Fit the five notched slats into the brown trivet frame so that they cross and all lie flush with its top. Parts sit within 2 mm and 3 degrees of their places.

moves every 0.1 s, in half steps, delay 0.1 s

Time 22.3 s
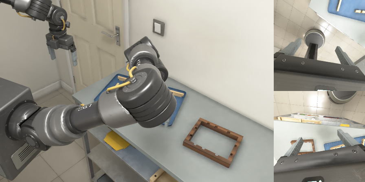C539 R515667412500600500410500544110e506588351 L421654491500600500590500456110e355568479

hold
B500500496
B501500487
B502500473
R502500498 B502500460
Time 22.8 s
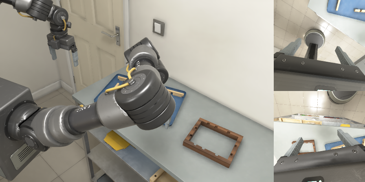C539 R515666409500600500411500546110e505588349 L423654490500600500589500454110e357568480

R503500495 L503500497 B503500448
B503500439
R499500496 B504500430
L500500498 B504500425
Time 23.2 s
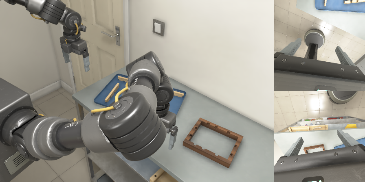C539 R517667385500600500420500559110e499588330 L439654480500600500580500441110e370568481

L500498498 B504500422
B504500421
B504500424
B504500429
